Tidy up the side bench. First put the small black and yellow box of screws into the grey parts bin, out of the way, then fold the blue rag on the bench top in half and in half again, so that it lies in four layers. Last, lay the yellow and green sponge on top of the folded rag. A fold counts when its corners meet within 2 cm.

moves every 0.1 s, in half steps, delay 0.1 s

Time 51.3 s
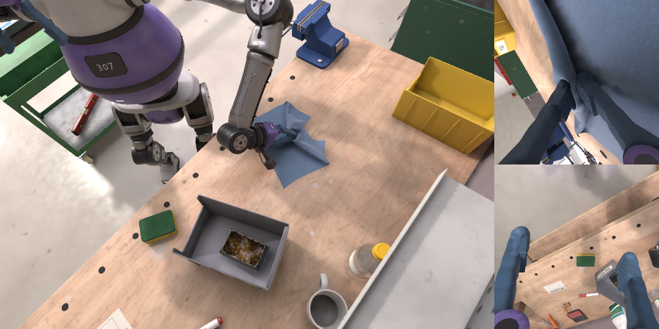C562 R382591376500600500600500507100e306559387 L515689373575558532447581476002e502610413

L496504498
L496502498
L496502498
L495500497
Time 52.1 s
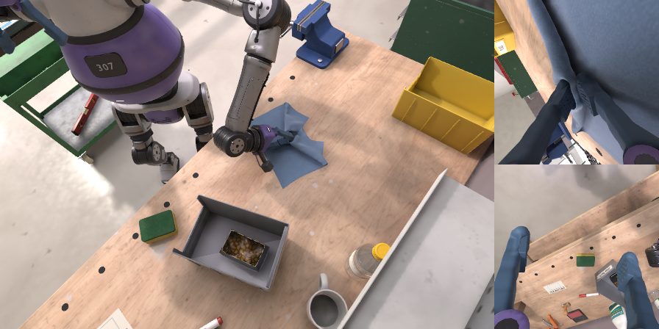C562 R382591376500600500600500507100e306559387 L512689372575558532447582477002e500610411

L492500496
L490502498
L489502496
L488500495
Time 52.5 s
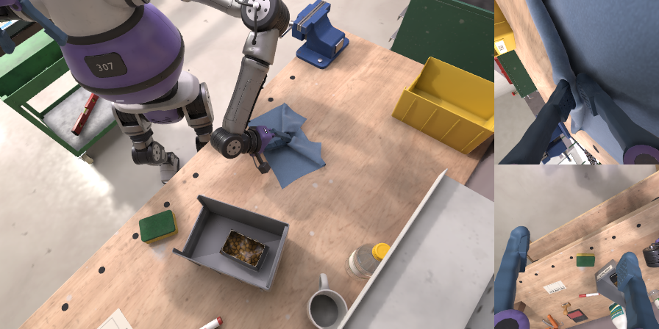C562 R382591376500600500600500507100e306559387 L510689371575558532447582476002e499611410

L488500495
L488500495
L488500495
L486500493
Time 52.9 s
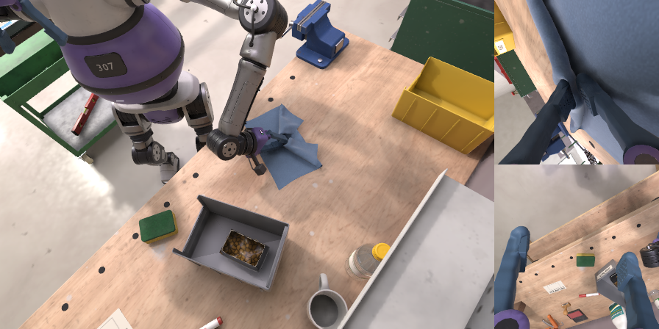C562 R382591376500600500600500507100e307559387 L507689370575558532447581476002e498611408

L485500494
L485500494
L486502493
L491502495
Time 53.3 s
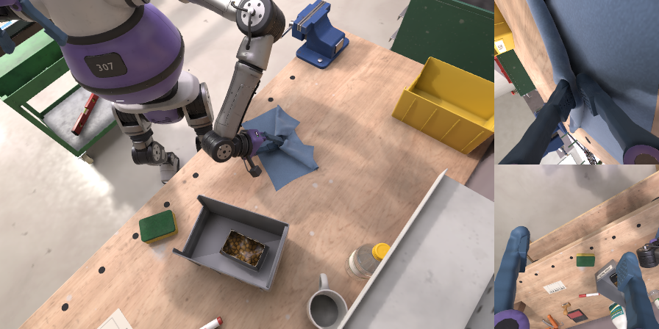C562 R382591376500600500600500507100e307559387 L504689368575558532447582476002e496611406

hold
hold
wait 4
L500496500
L500490500500500500507
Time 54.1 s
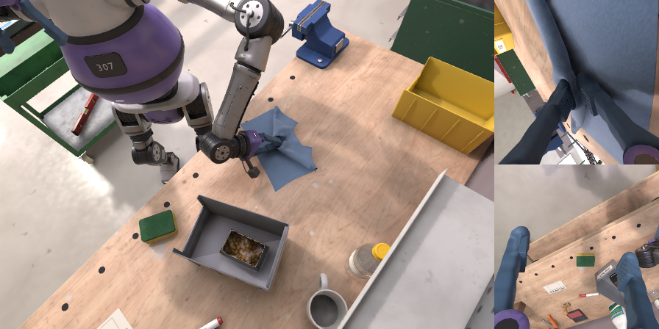C562 R382591376500600500600500507100e306559387 L503689368575558532447582476002e496611406

L501488502
L501490502500500500514
L500494500
hold
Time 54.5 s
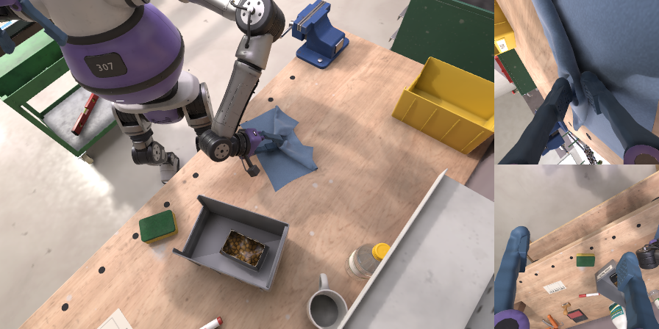C562 R382591376500600500600500507100e306559387 L504687368575558532447581476016e497610407

hold
L500498500
L499496498
L495494497
L491490495
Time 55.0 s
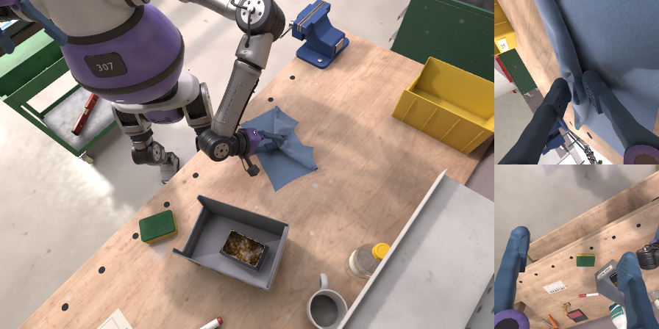C562 R382591376500600500600500507100e306559387 L503687368575558532447581477016e497610406

L486486493
L485480494
L486476496
L488474495
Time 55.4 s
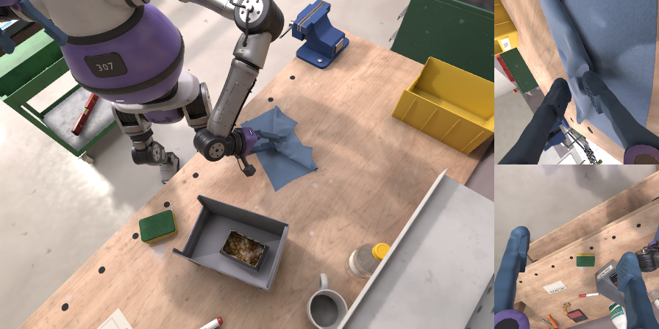C562 R382591376500600500600500507100e307559387 L500683367575558532447581477016e496608406

L489474493
L492474496
L496476498
L499482498
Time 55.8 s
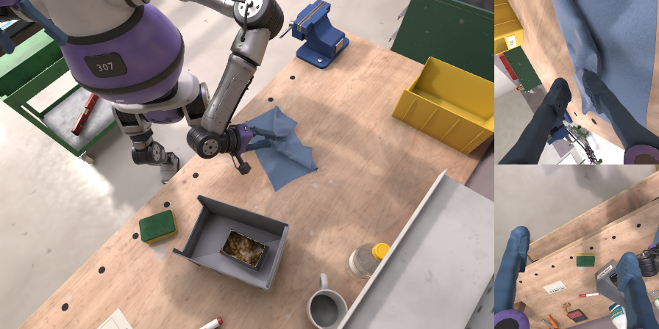C562 R382591376500600500600500507100e307559387 L498677366575558532447581476016e496606406

L499488498
hold
L502498499
Le497494497
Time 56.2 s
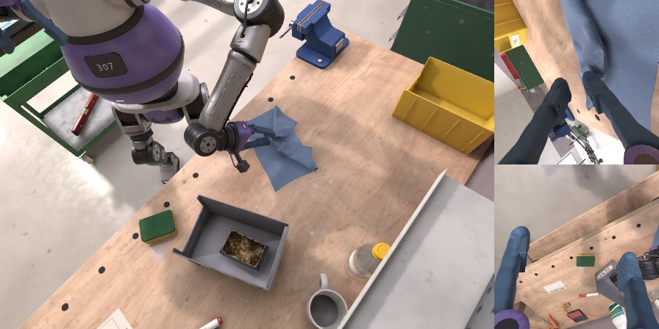C562 R382591376500600500600500507100e307559387 L498675366575558532447581477016e496605406

L500500500
hold
hold
hold
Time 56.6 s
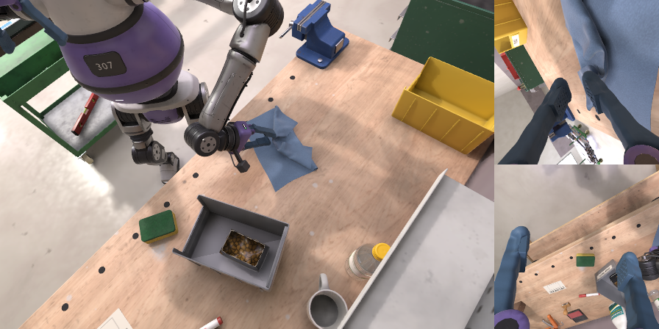C562 R382591376500600500600500507100e306558387 L498675366575558532447581476016e496604406

L503500503498500501500
L505498506498500504500
L509498511498500507500
L514500517496502511500
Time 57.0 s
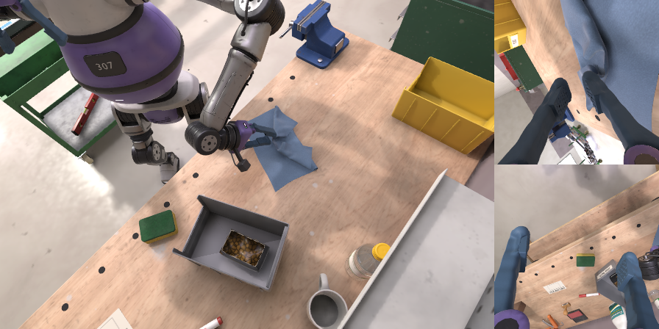C562 R382591376500600500600500507100e306558387 L499675367573560532445580476016e498604408

L518500521493502514500
L521500524493502516500
L522500526493502519500
L523500528492502522508
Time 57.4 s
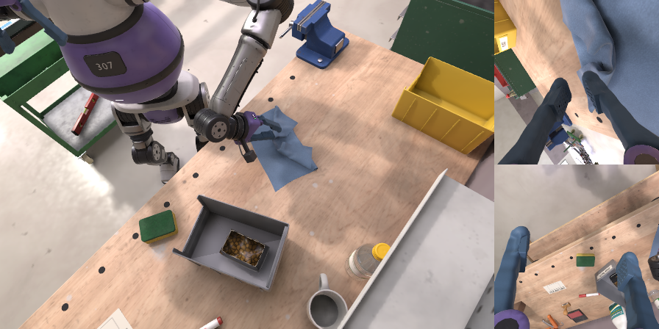C562 R382591376500600500600500507100e306558387 L503675372567569527436572473016e506603419

L524502529492502525500
L526504531491502526500
L523508530489502527500
L522508526489502527500
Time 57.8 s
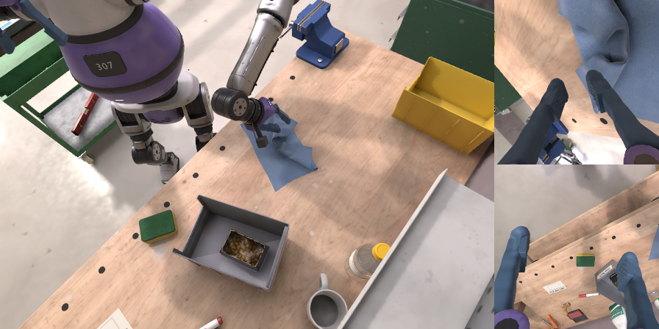C562 R382591376500600500600500507100e306558387 L509675378552583521423556470024e513604436

L519510523489502527500
L514512520489502527500
L513514518489502527500
L511514517489504527500
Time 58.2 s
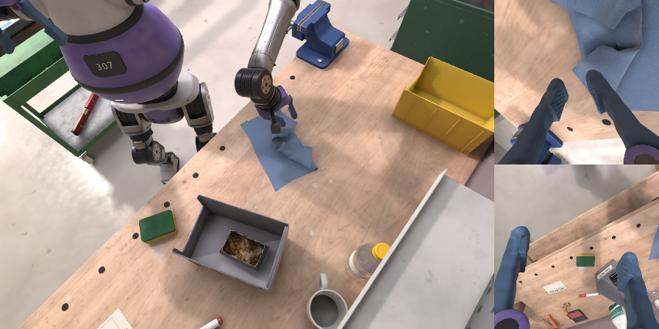C562 R382591376500600500600500507100e306558387 L512677383534593513413536467024e517607452

L509514514489504527500
L509514511489502527500
L506516508491502526500
L505516506491502523500
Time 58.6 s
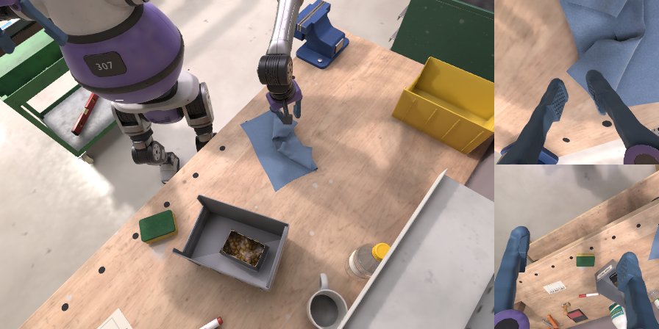C562 R382591376500600500600500507100e306558387 L515681386513599504407514467024e517609461

L503514503493502519500
L500514503493502516500
L500514503494502515500
L500510503495500512500
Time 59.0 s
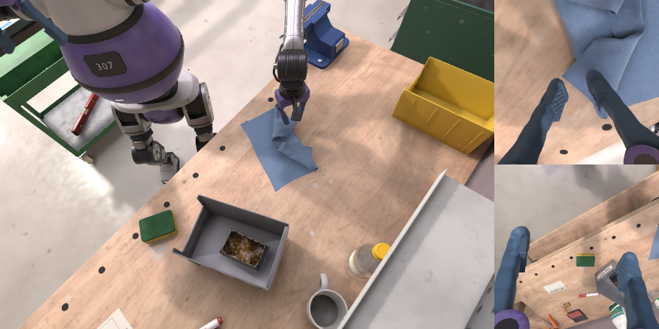C562 R382591376500600500600500507100e306558387 L515684387499600498405498469024e517610465

L498508501496500508500
L496506501498500507500
hold
L500500500500500500500
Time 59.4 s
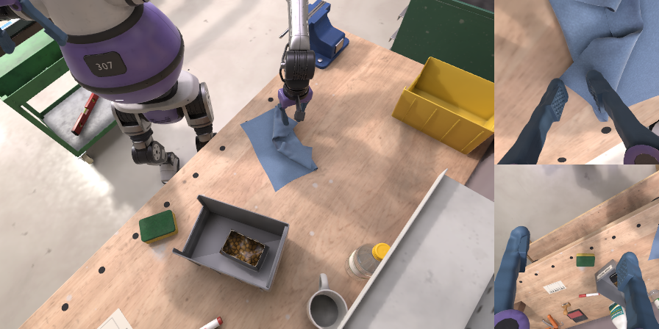C562 R382591376500600500600500507100e306558387 L515685387492600496405491469024e517610466

hold
hold
L500504500
L499506498
L500508500
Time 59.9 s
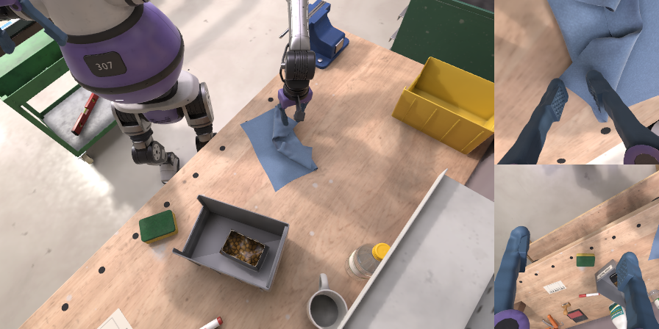C562 R382591376500600500600500507100e306558387 L515686387492600496405492469024e517610466

L500508500
L500510500
L501512502
L501510502
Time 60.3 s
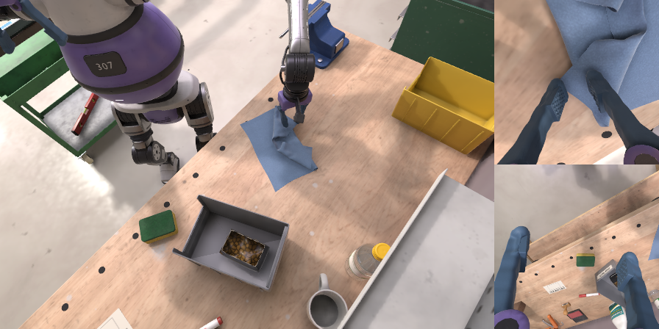C562 R382591376500600500600500507100e306558387 L515688387492600496405492469024e517610465

L500508500
L500508500
L500506500
hold
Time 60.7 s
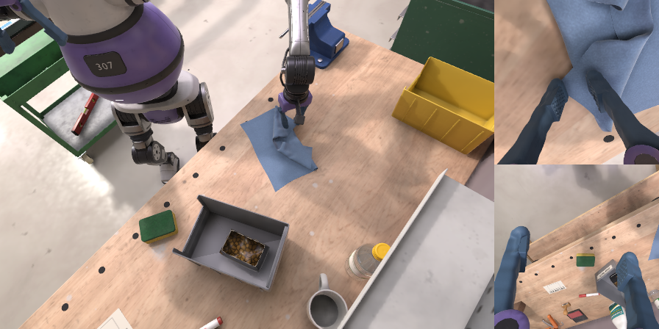C562 R382591376500600500600500507100e306558387 L515690387492600496405492469024e517610465

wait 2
L500502500
L500504500
L499506498
L499506498
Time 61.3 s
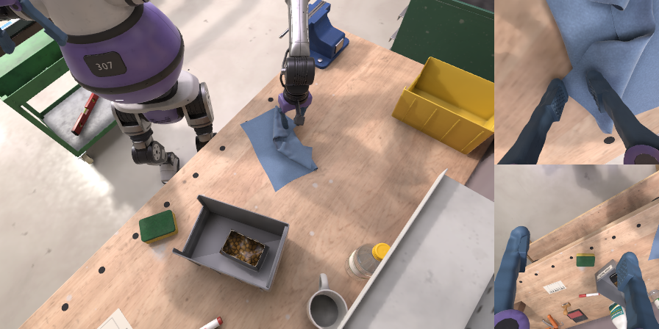C562 R382591376500600500600500507100e306558387 L515691387492600496405492469024e517610464

L498506501
hold
hold
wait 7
L500506500502500499500
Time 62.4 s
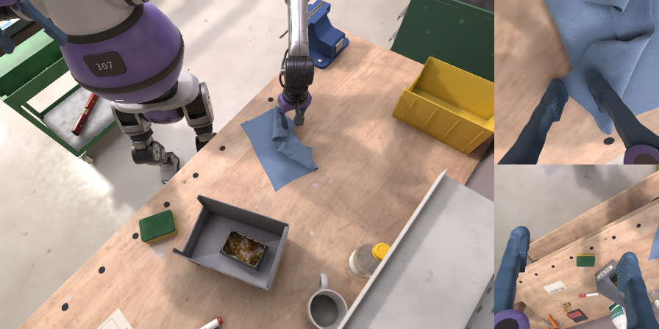C562 R382591376500600500600500507100e306558387 L515691387493600496405492469024e517610464

L500506500502500496500
L500506500502500496500
hold
hold
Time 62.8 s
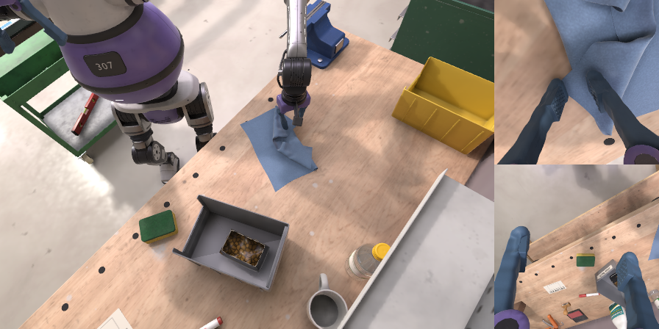C562 R382591376500600500600500507100e306558387 L515691387496600497405495469024e517610464

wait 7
L498506501
L496506501500500500496
L494506500
L496506498500500503492
L496504498
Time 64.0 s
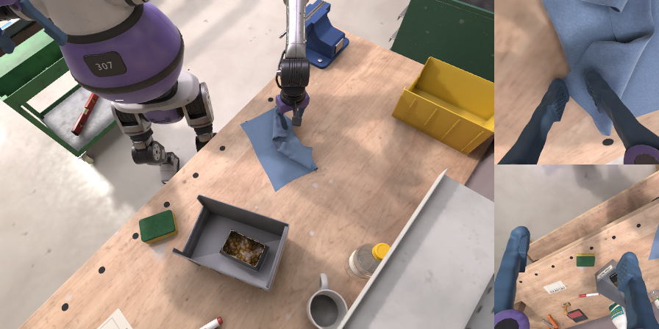C562 R382591376500600500600500507100e306558387 L514691387496600497405495469016e517610463

L497504500500500503497
L496506498
L494504500498500501497
hold
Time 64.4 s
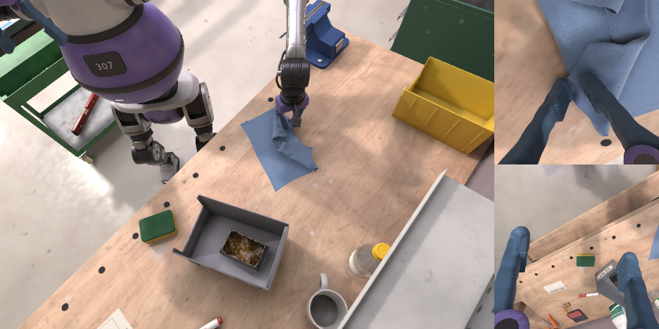C562 R382591376500600500600500507100e306558387 L513691387495600497405494469010e517610463

L497506500501500502497
L496506498
L496504498
L497504500498500501500
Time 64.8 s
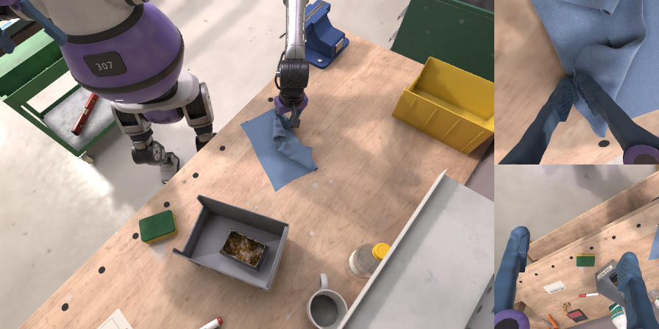C562 R382591376500600500600500507100e306558387 L512691386494600497405494469003e517610463

L497504500498500501495
hold
hold
hold
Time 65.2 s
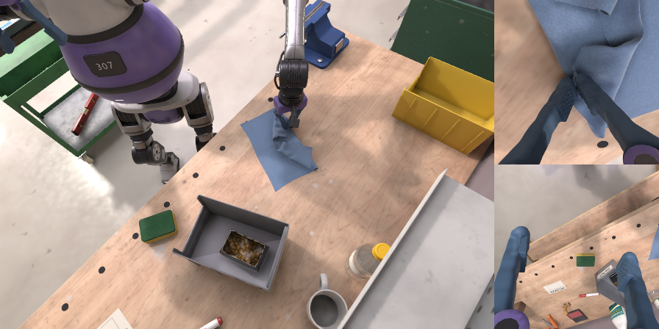C562 R382591376500600500600500507100e306558387 L512691386494600496405493469001e517610463

hold
L500506500
hold
L500504500
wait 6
L500500500
L500496500502502499500
L497490500502504496500
L496484498502504493500
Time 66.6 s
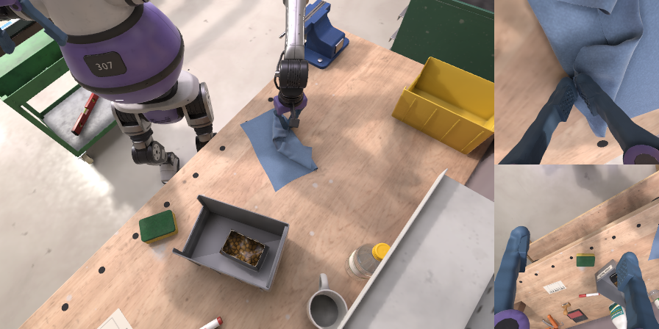C562 R383591376500600500600500507100e306558387 L512691386495600497405494470001e517610463

L494482500501504492500
L494482500502506490500
L493484501504506492500
L492484499504504492500
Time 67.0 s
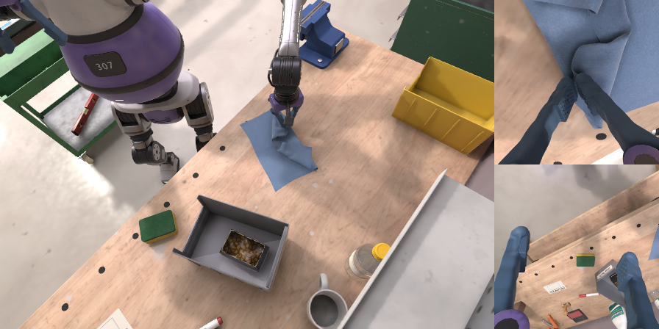C562 R382591376500600500600500507100e306558387 L511687386501600499404501473001e517610463

L490484501502504490500
L490486501502506493500
L493492501502504496500
L496496501502502496500
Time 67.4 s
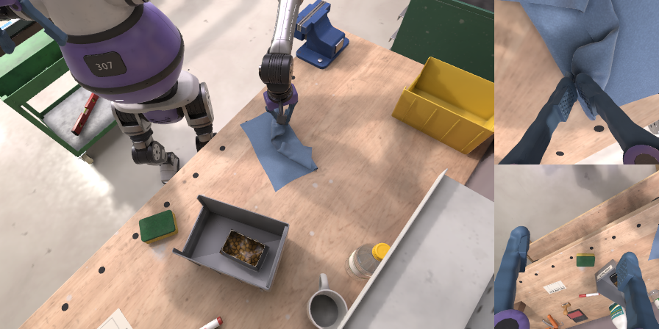C562 R382591376500600500600500507100e306558387 L508684386507600500403507477001e517609462

L497498500
hold
L500500500
hold
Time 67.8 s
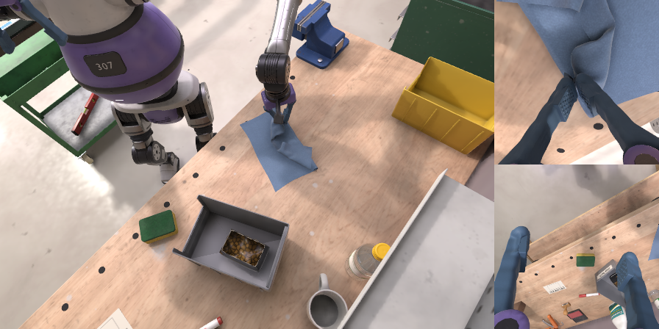C562 R382591376500600500600500507100e306558387 L508683386508600501403508477001e517609462

hold
hold
hold
hold
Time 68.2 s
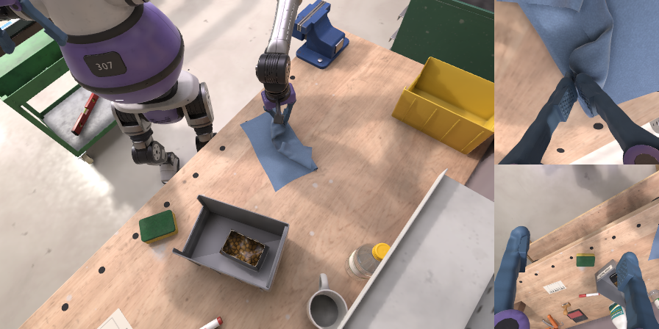C562 R382591376500600500600500507100e306558387 L508683386508600501403508477001e517609462

hold
hold
hold
hold
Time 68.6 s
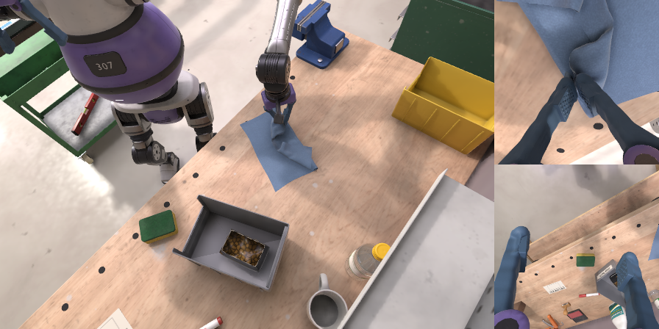C562 R382591376500600500600500507100e306558387 L508683386508600501403508477001e517609462

hold
hold
hold
hold
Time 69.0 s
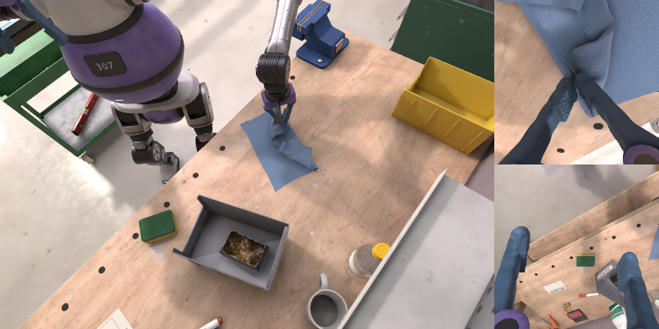C562 R382591376500600500600500507100e306558387 L508683386508600501403508477001e517609462

hold
hold
hold
hold
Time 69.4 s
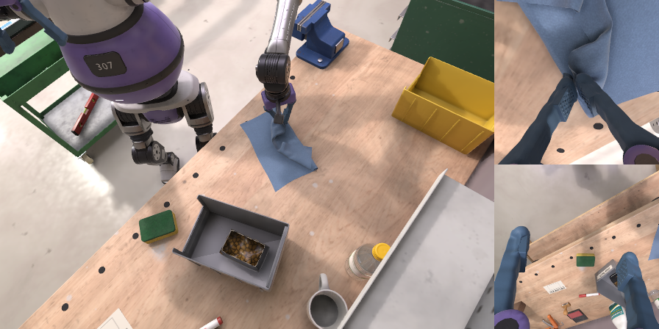C562 R382591376500600500600500507100e306558387 L508683386508600501403508477001e517609462

hold
hold
hold
hold
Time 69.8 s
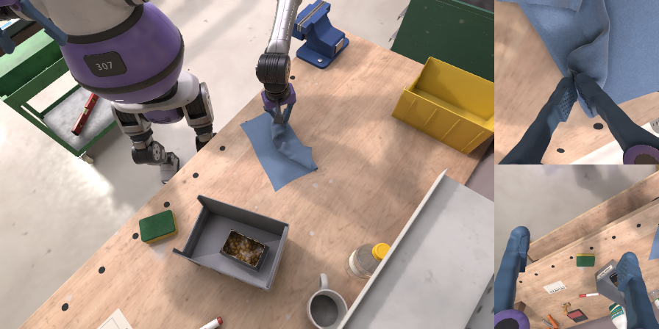C562 R382591376500600500600500507100e306558387 L508683386508600501403508477001e517609462

hold
hold
hold
hold
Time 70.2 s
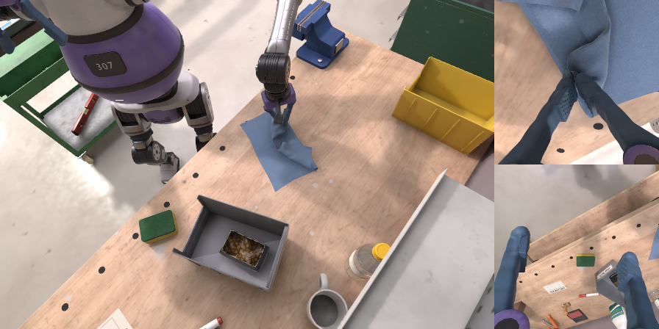C562 R382591376500600500600500507100e306558387 L508683386508600501403508477001e517609462

hold
hold
hold
hold
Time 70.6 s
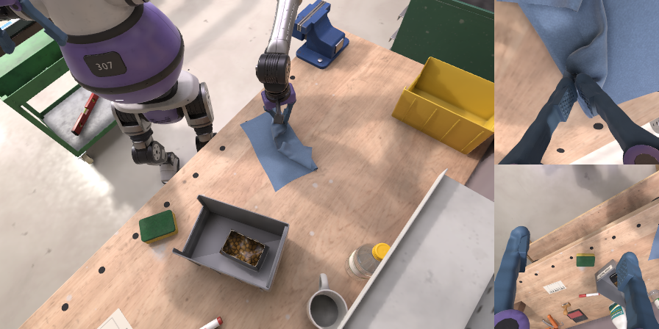C562 R382591376500600500600500507100e306558387 L508683386508600501403508477001e517609462

hold
hold
hold
hold
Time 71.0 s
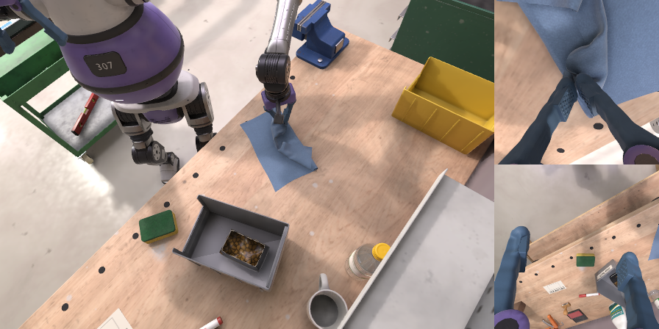C562 R382591376500600500600500507100e306558387 L508683386508600501403508477001e517609462

hold
hold
hold
hold
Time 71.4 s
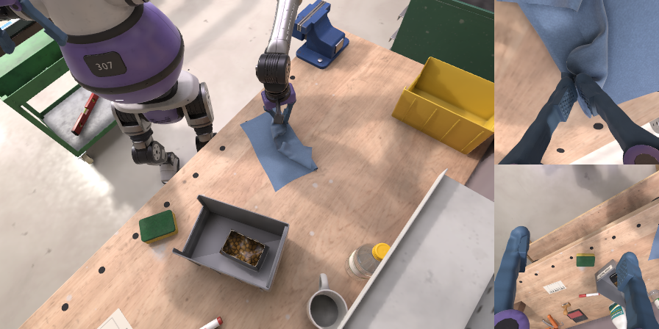C562 R382591376500600500600500507100e306558387 L508683386508600501403508477001e517609462

hold
hold
hold
hold
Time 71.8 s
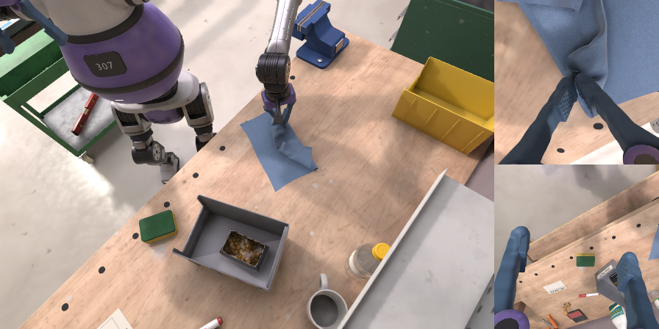C562 R382591376500600500600500507100e306558387 L508683386508600501403508477001e517609462

hold
hold
hold
hold
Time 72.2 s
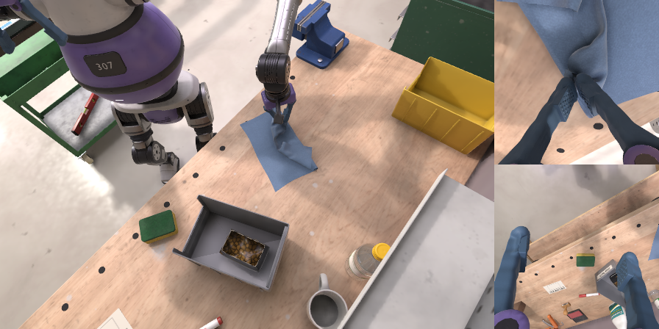C562 R382591376500600500600500507100e306558387 L508683386508600501403508477001e517609462

hold
hold
hold
hold
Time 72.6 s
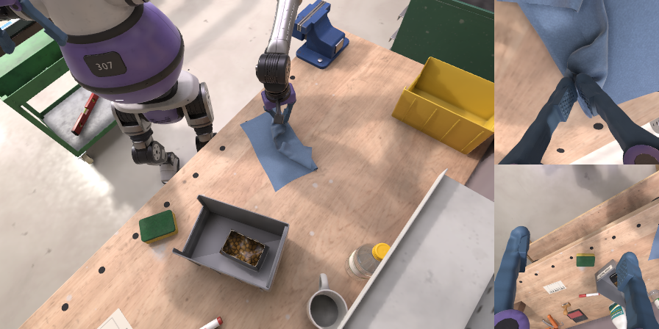C562 R382591376500600500600500507100e306558387 L508683386508600501403508477001e517609462

hold
hold
hold
hold
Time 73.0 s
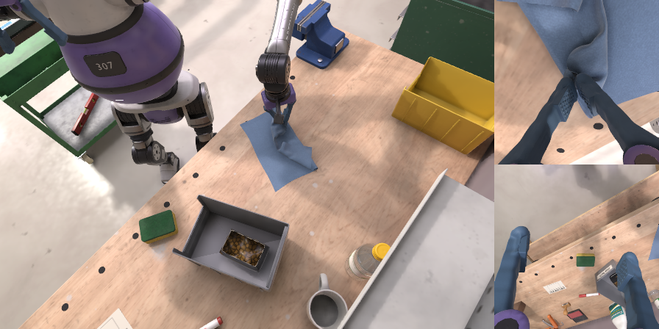C562 R382591376500600500600500507100e306558387 L508683386508600501403508477001e517609462

L500498500
L497498500500502497500
L494494500500504494500
L490492501502506493500
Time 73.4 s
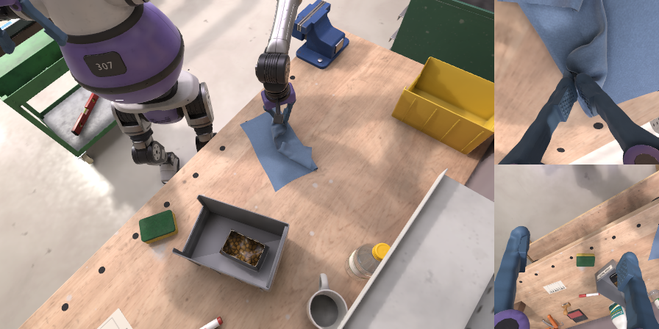C562 R382591376500600500600500507100e306558387 L507683386510600501403510478001e517609462

L487490500502510490500
L484488500501510489500
L482488500503512487500
L480488498503512487500
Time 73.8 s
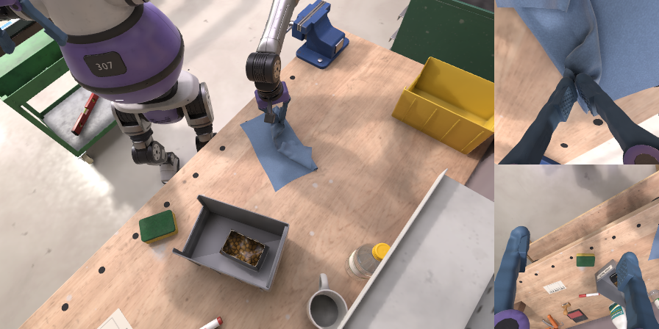C562 R382591376500600500600500507100e306558387 L504680386517598501403517485001e517609460

L476490499503514485500
L472492500501516483500
L470496502501516483500
L467500501501516483500
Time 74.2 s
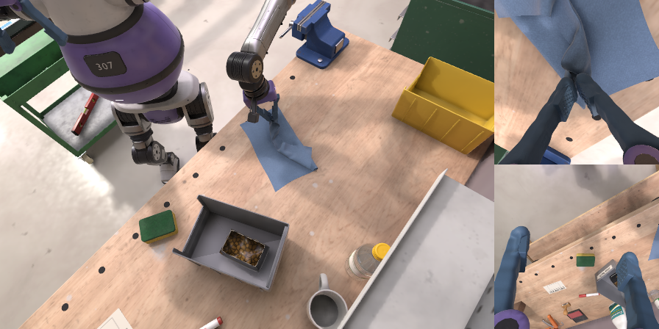C562 R382591376500600500600500507100e306558387 L498678386529596499404529497001e517608455

L467502501500516482500
L469502503499516480500
L469504503497516481500
L469506503499518483500
